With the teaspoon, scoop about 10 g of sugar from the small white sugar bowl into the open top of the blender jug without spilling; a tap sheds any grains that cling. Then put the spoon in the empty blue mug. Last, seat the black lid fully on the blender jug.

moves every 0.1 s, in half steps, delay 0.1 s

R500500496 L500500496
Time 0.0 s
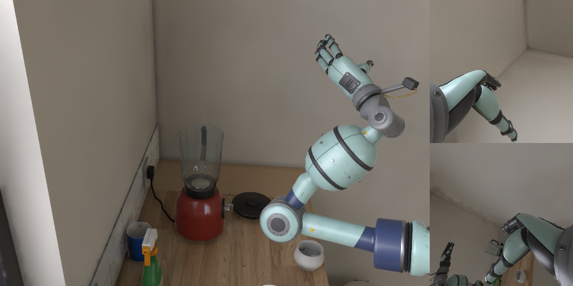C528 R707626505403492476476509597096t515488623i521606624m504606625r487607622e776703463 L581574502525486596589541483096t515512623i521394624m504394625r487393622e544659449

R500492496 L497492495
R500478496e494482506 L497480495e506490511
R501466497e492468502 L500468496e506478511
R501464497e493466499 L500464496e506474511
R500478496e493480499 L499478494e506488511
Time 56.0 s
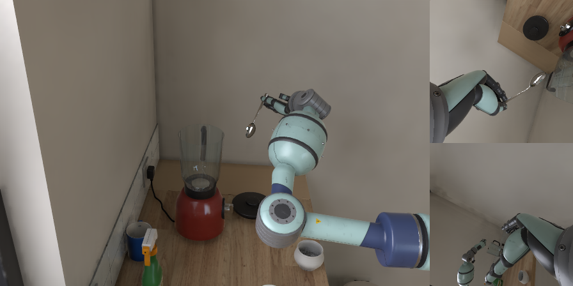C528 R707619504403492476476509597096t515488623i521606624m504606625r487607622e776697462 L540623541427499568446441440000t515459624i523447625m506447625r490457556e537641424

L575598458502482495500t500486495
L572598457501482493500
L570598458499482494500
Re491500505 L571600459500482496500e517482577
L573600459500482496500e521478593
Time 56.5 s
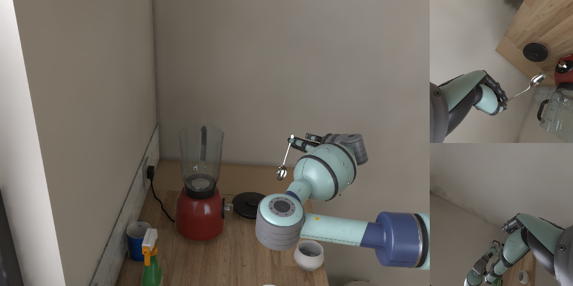C528 R707619504403492476476509597096t515488623i521606624m504606625r487607622e776697462 L563652529415502553455444430000t515459624i523447625m506447625r490457556e538643427

L577604457502482495500e534476614
L570602460500484496500
L556598465500486496500
L546592471500490496500
L529576478
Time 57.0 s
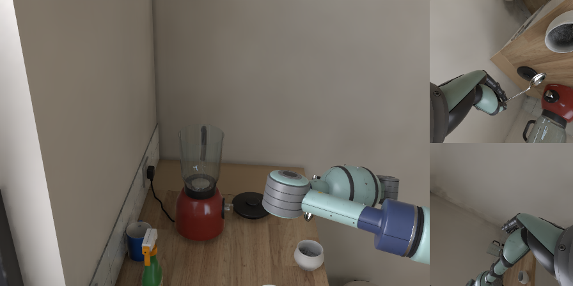C528 R707619505403492477476509597096t515488623i521606624m504606625r487607622e776697462 L581680519408505540464447423000t515459624i523447625m506447625r490457556e545641450

L517556484
L509530491
L502508495
hold
hold
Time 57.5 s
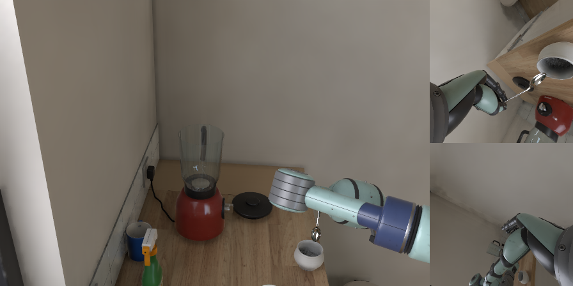C528 R707619505403492476476509597096t515488623i521606624m504606625r487607622e776697462 L586693516408506538465447423000t515459624i523447625m506447625r490457556e549645459

L497516495505500497500
L495536491510500497500e511514517
L497544490508500498500e514516522
L501544493
L500544496
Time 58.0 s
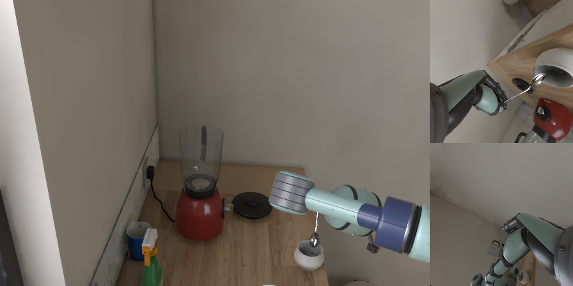C528 R707619505403492476476509597096t515488623i521606624m504606625r487607622e776697462 L586699515408506538464452420000t515459624i523447625m506447625r490457556e550648460

L501542497496500502500e513530516
L502540499488500504500
L500536500482500505500
L500528500474502507500
L502524499466502509500
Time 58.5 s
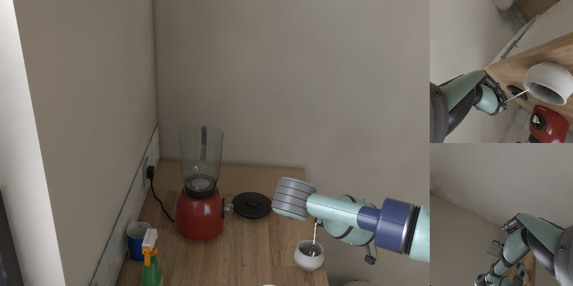C528 R707619505403492476476509597096t515488623i521606624m504606625r487607622e776697462 L586711515407506537466445424000t515459624i523447625m506447625r490457556e552654463

L502520499463500511500
L501520502464500513500
L501518502465500512500
L501518502464500510500
L503514505464500510500e531494536
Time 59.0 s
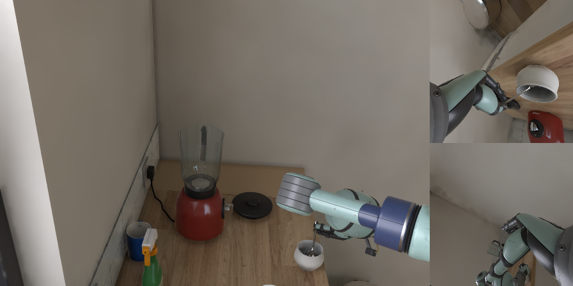C528 R707619505403492476476509597096t515488623i521606624m504606625r487607622e776697462 L586717516407509535473420447000t515459624i523447625m506447625r490457556e556653468

L505510509464500510500e538492541
L506508511464500510500
L504508512465500512500
L505508513465500512500e545498542
L503508514463500511500e548494542
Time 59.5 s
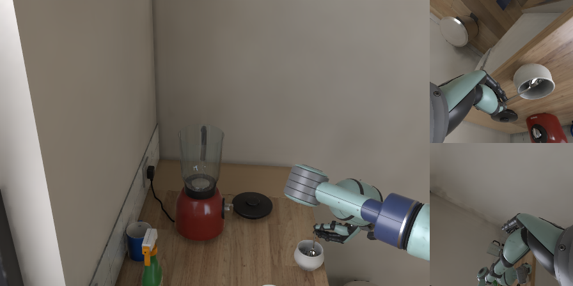C528 R707619505403492476476509597096t515488623i521606624m504606625r487607622e776697462 L587721519406511532482404478000t515459624i523447625m506447625r490457556e562651475

L501508515464500510500e546496539
L499508514465500512500
L497506511465500512500
L498504508464500510500
L501504506466500509500t502485494
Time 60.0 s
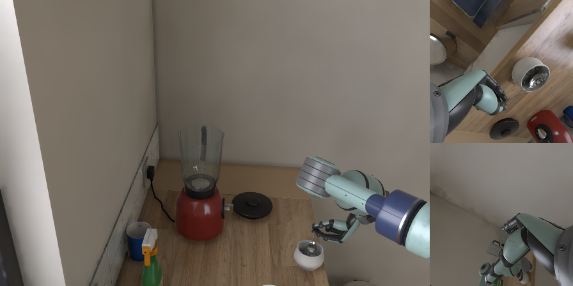C528 R707619505403492476476509597096t515488623i521606624m504606625r487607622e776697462 L587724523405511528492401512000t515459624i523447625m506447625r490457556e571650483

L502502504471498509500
L502500499483500507500
L501498497495500503500
hold
hold
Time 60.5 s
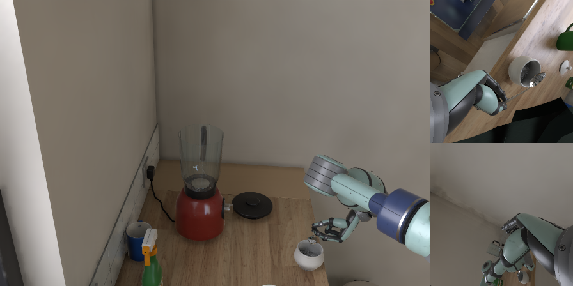C528 R707619505403492476476509597096t515488623i521606624m504606625r487607622e776697462 L587724525404511526498406533000t515459624i523447625m506447625r490457556e577652487

hold
hold
hold
L490480498500504500500
L480458501500508500500
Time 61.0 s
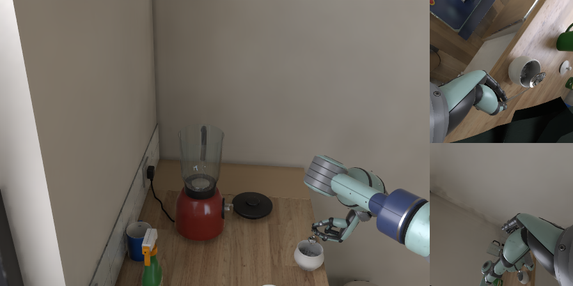C528 R707619505403492476476509597096t515488623i521606624m504606625r487607622e776697462 L587724525404511525498406533000t515459624i523447625m506447625r490457556e577652487

L473436505500512500500
L466420509499514503500
L460410510499514503500e473448478
L457406512498516501500
L454406516498516501500
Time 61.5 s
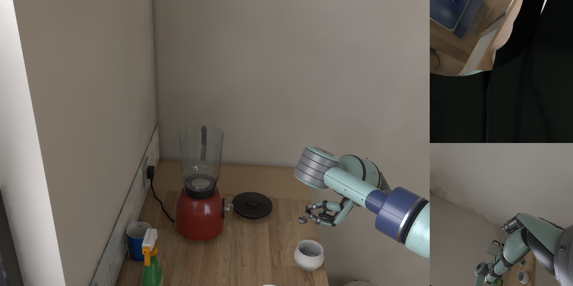C528 R707619504403492476476509597096t515488623i521606624m504606625r487607622e776697463 L580707528407511536502406533000t515459624i523447625m506447625r490457556e567640480

L452408517501516502500
L451412519501514502500m500507496
L450414520501514502500
L448416521501514502500e484472475
L448418521498514501500t500486495
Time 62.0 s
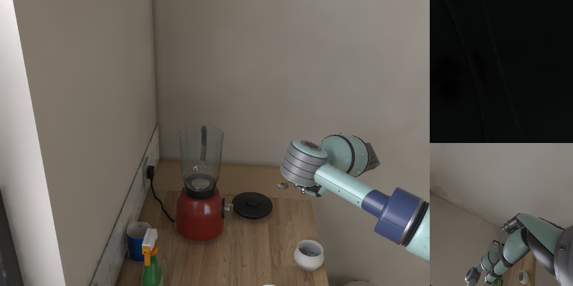C528 R707619505403492476476509597096t515488623i521606624m504606625r487607622e776697463 L567682534414511550507406533000t515459624i523447625m506447625r490457556e555631466

L447418524500514500500
L447422524501514502500
L446422522501512502500
L444424523501512502500
L437434527501514502500
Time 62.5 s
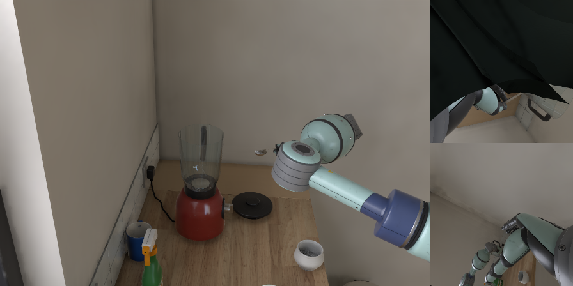C528 R707619505403492476476509597096t515488623i521606624m504606625r487607622e776697462 L552660542421511560512406532000t515459624i523447625m506448625r490457556e549626455

L428448532500512500500
L422466533500510500500e508490511
L420482534501510502500e510492515
L420494534501510502500e512496523
L422502533500508500500
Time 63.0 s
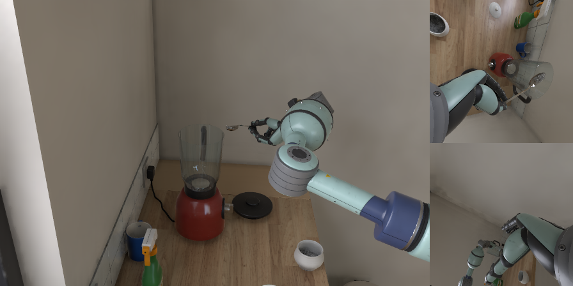C528 R707619505403492476476509597096t515488623i521606624m504606625r487607622e776697462 L532648552428510569515406530000t515459624i523447625m506448625r490457556e546626450

L431498528507506496500
L445494520514504492500
L470488507522502486500
L489482497528500480500
L498476492532500479500
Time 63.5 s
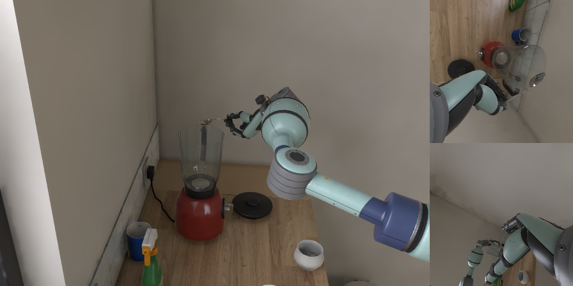C528 R707619505403492476476509597096t515488623i521606624m504606625r487607622e776697462 L516647559432508573510403520000t515459624i523447625m506448624r490457556e545628448

L498476492532498479500
L499478494532498479500
L500478496531500477500
L497478495531500477500
L496478493530498479500
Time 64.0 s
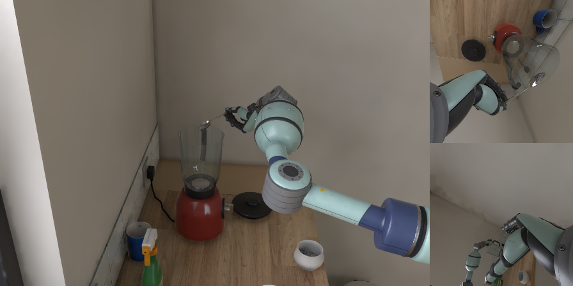C528 R707619505403492476476509597096t515488623i521606624m504606625r487607622e776697462 L515641558432500573489401490000t515459624i523447625m506448625r490457556e542632441

L494482489529496478500
L491482487529496478500
L485486485528498476500
L484490483528498476500
L483490482528496476500
